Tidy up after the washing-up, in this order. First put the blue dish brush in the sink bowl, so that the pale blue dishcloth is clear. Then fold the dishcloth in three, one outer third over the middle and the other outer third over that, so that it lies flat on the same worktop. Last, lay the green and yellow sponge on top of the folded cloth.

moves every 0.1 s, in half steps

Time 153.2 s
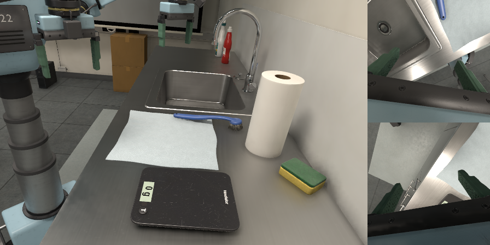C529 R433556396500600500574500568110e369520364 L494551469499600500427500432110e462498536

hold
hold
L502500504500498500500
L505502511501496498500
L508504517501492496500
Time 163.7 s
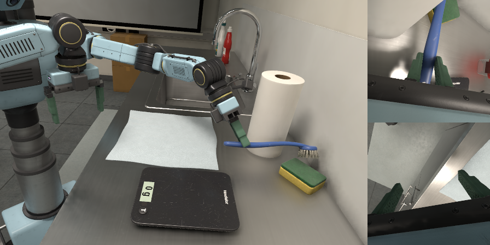C529 R433586396500600500574500568110e369551364 L546597386550575456490454412024e472565468

L507508497
L503510499499500497500
L500510500
hold
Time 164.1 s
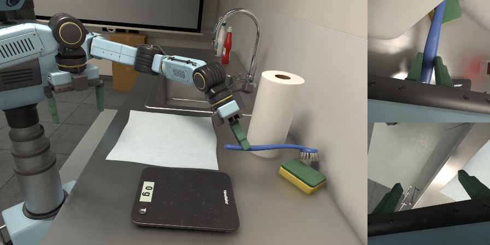C529 R433586396500600500574500568110e369551364 L547599386551574456490454412024e472566467

L500500500
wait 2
L499502497500500500500
L499506497
L498508499
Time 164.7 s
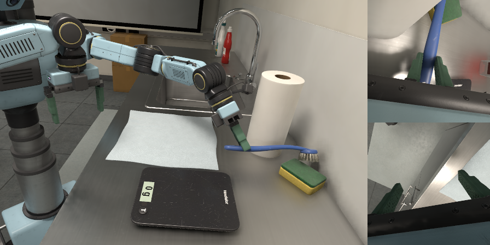C529 R433586396500600500574500568110e369551364 L547599385551574456490454412024e472566467

L499508502
hold
hold
hold
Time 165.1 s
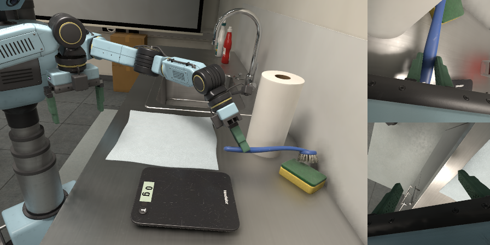C529 R433586396500600500574500568110e369551364 L547600385551574456490454412024e472567468

L492502497
L485502497
L483502500
L483502500
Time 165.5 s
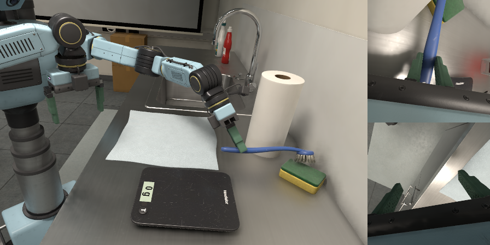C529 R433586396500600500574500568110e369551364 L544600385551574456490454412024e473568470

L478502500
L472500498
L471500500
L471500500e506500519
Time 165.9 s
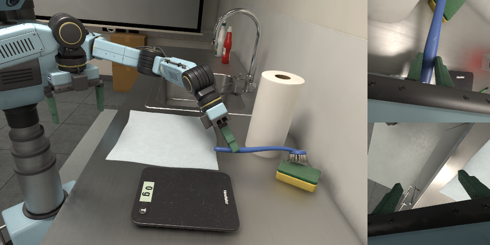C529 R433586396500600500574500568110e369551364 L540600385551574456490454412024e474569474

L472500502e507496522
L470500501
L471500500
L474502499
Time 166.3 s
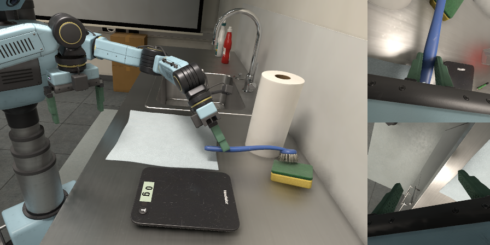C529 R433586396500600500574500568110e369551364 L532600385551574456490454412024e475569478

L483500500
L494500501
hold
hold
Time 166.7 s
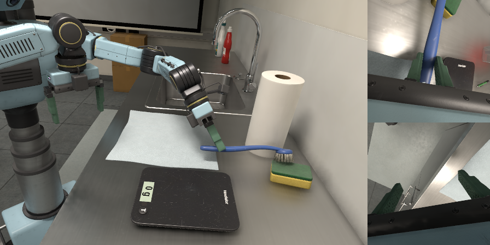C529 R433586396500600500574500568110e369551364 L530601385551574456490454412024e476569479

hold
hold
L513484502499504497500
L528470505498508492500
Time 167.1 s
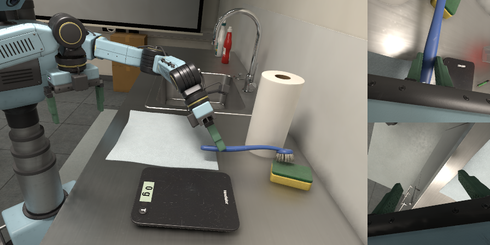C529 R433586396500600500574500568110e369551364 L531600385551574456489455412024e476569479

L549476502497506493500
L568490496497504498500
L567496490496504499500
L555498494
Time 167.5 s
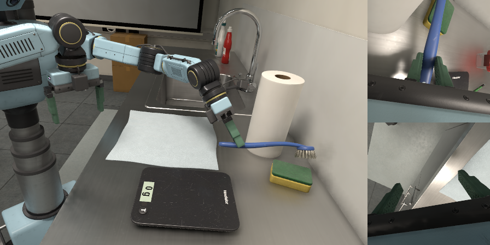C529 R433586396500600500574500568110e369551364 L543596385550572452484453413024e474566472

L533498498
hold
hold
hold
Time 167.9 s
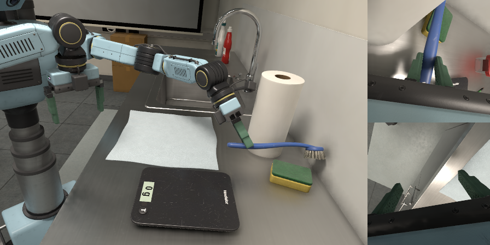C529 R433586396500600500574500568110e369551364 L548596384550571451483452414024e472565468

L499500484493498500500
L500502468486496500500
L499506458482494502500
L500506461480492501500
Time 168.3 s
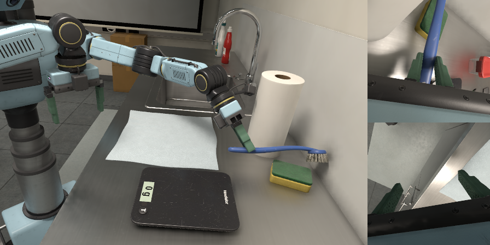C529 R433586396500600500574500568110e369551364 L548597380551568447485446417024e470566464

L498506467483494500500
L500510476488496499500
L500516486493498500500
L500522493
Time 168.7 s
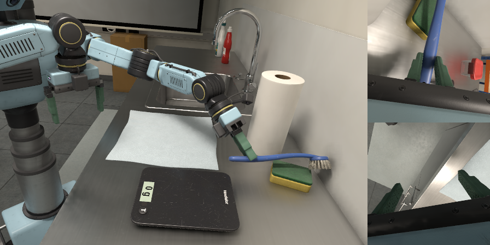C529 R433586396500600500574500568110e369551364 L548599373553562442489437423024e468568460

L503522499
L498522499
L488516497504504501500
L479508495506510502500
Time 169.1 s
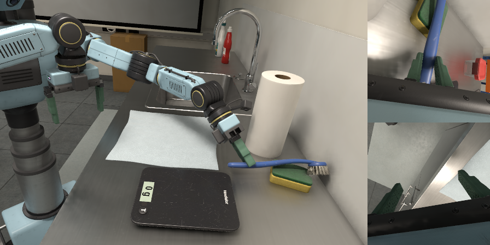C529 R433586396500600500574500568110e369551364 L547603373553562442488438423024e468570460

L471502497509514501500
L470500501509514501500
L471500507511514502500
L474502514512512501500
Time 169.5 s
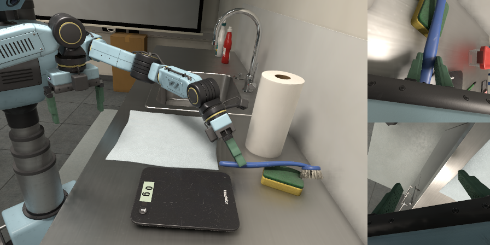C529 R433586396500600500574500568110e369551364 L541603373548565441480443420024e470571465

L476502517510510500500e516496533
L479502520510510500500
L487500513
hold
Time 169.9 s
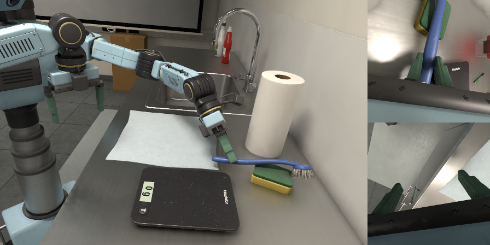C529 R433586396500600500574500568110e369551364 L537603376545568442474448419024e473571471

hold
hold
hold
hold
